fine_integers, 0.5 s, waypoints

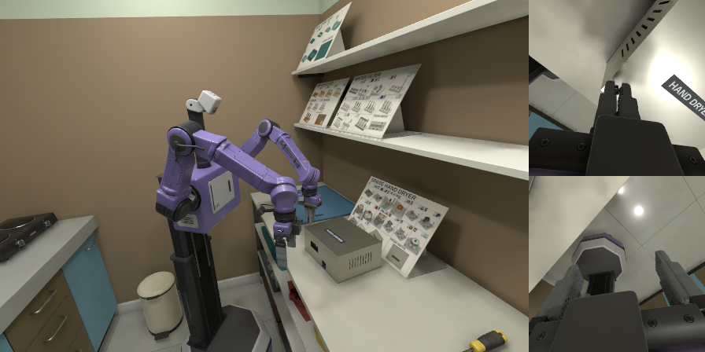R 500 -251 214, 0 0 -100, -1 -100 0, 94. L 509 87 156, 0 0 -100, 94 -35 0, 8. Base. Camera 702 -876 682, -36 88 -30, 93 36 -8
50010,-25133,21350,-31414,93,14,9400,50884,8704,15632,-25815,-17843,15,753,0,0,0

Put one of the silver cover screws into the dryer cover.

49991,-25067,21377,-31414,-55,19,9400,51459,7326,15362,-25678,-18201,32,0,7,-1,8
